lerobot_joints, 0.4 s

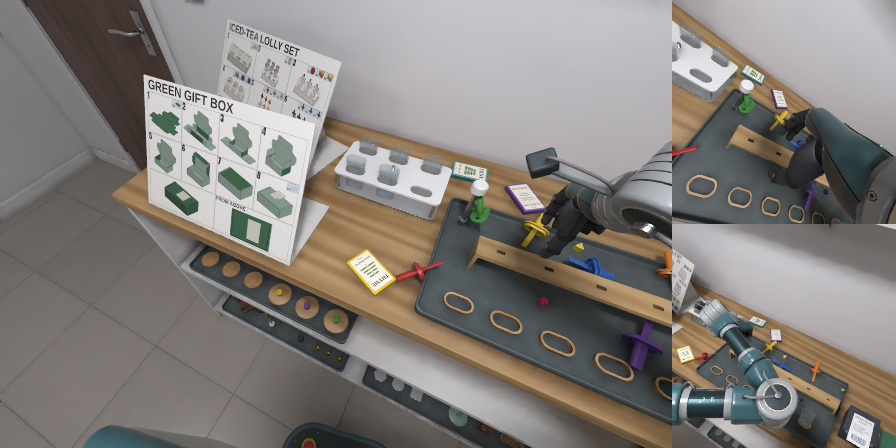R joints 81 71 -72 130 -122 88 -107, 473 -239 1071, 0 0 -100, 96 -29 0, 52, tips 15 13 124, 24 80 125, 6 80 125, -10 40 66, -21 39 60. Torso joints 733. Base. Head 15 52. Camera 125 15 1447, 60 16 -79, 25 -97 0
{"j1.pos": 80.7, "j2.pos": 71.2, "j3.pos": -72.4, "j4.pos": 130.4, "j5.pos": -122.5, "j6.pos": 88.4, "j7.pos": -106.7, "grip.pos": 54, "thumb_x.pos": 14.8, "thumb_y.pos": 13.0, "thumb_z.pos": 124.2, "index_x.pos": 23.9, "index_y.pos": 80.4, "index_z.pos": 125.2, "middle_x.pos": 6.4, "middle_y.pos": 80.0, "middle_z.pos": 125.2, "ring_x.pos": -9.8, "ring_y.pos": 40.3, "ring_z.pos": 65.9, "little_x.pos": -21.3, "little_y.pos": 39.3, "little_z.pos": 59.7, "t1.pos": 732.6, "forward.pos": 0.0, "left.pos": 0.0, "turn_left.pos": 0.0, "pan.pos": 14.7, "tilt.pos": 51.9}

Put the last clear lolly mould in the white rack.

{"j1.pos": 80.8, "j2.pos": 70.9, "j3.pos": -72.5, "j4.pos": 130.5, "j5.pos": -122.5, "j6.pos": 88.7, "j7.pos": -106.5, "grip.pos": 54, "thumb_x.pos": 15.0, "thumb_y.pos": 12.6, "thumb_z.pos": 123.8, "index_x.pos": 23.7, "index_y.pos": 79.6, "index_z.pos": 125.1, "middle_x.pos": 6.4, "middle_y.pos": 80.1, "middle_z.pos": 125.1, "ring_x.pos": -9.8, "ring_y.pos": 40.3, "ring_z.pos": 65.9, "little_x.pos": -21.2, "little_y.pos": 39.4, "little_z.pos": 59.8, "t1.pos": 732.6, "forward.pos": 2.8, "left.pos": -82.0, "turn_left.pos": 3.1, "pan.pos": 14.6, "tilt.pos": 51.9}
